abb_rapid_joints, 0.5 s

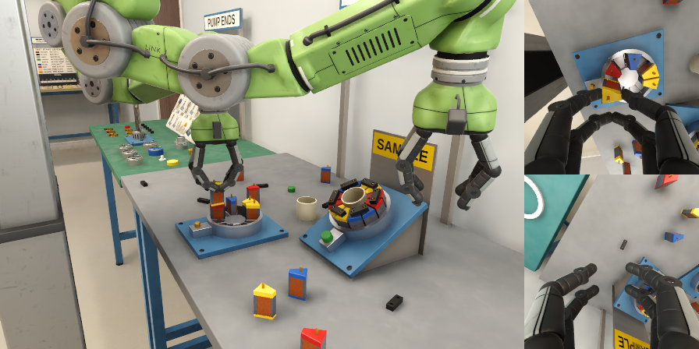R joints 45 -20 85 50 127 149 -53, 391 -462 1077, 11 9 -99, -65 76 0, 40, tips 18 -28 147, 18 28 147, -18 28 147, -18 -28 147. L joints -60 -47 77 77 135 132 -3, 222 -78 995, -2 -7 -100, 96 -27 0, 22, tips 18 19 146, 18 -19 146, -18 -4 141, -18 7 142. Torso joints 845. Base. Camera -62 -785 1263, 46 83 -31, 88 -48 -1
T_ROB_R: MoveAbsJ [45.3,-20.2,84.7,49.8,127.4,149.5,-53.5], vmax, fine, tool0;
T_ROB_R: g_MoveTo 40.0;
T_ROB_R: Set_thumb [18.4,-28.2,146.9];
T_ROB_R: Set_index [18.4,27.9,146.9];
T_ROB_R: Set_middle [-18.4,27.7,146.6];
T_ROB_R: Set_ring [-18.4,-27.8,146.7];
T_ROB_L: MoveAbsJ [-60.3,-46.8,77.1,77.1,134.8,131.9,-3.0], vmax, fine, tool0;
T_ROB_L: g_MoveTo 21.8;
T_ROB_L: Set_thumb [18.5,18.9,145.9];
T_ROB_L: Set_index [18.4,-18.9,146.0];
T_ROB_L: Set_middle [-18.4,-4.0,141.4];
T_ROB_L: Set_ring [-18.4,6.7,142.0];
Set_torso [845.0];
Set_base [0.0,0.0,0.0];

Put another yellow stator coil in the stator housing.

T_ROB_R: g_MoveTo 40.8;
T_ROB_R: Set_thumb [18.4,-28.3,146.9];
T_ROB_R: Set_index [18.4,28.0,146.9];
T_ROB_R: Set_middle [-18.4,28.3,146.5];
T_ROB_L: MoveAbsJ [-60.1,-46.0,74.3,77.7,136.4,129.4,-0.6], vmax, fine, tool0;
T_ROB_L: g_MoveTo 6.5;
T_ROB_L: Set_thumb [18.5,-0.1,137.9];
T_ROB_L: Set_index [16.4,8.6,134.0];
T_ROB_L: Set_middle [-18.4,8.0,135.4];
T_ROB_L: Set_ring [-18.4,-6.3,134.9];
Set_base [0.1,-0.1,0.0];
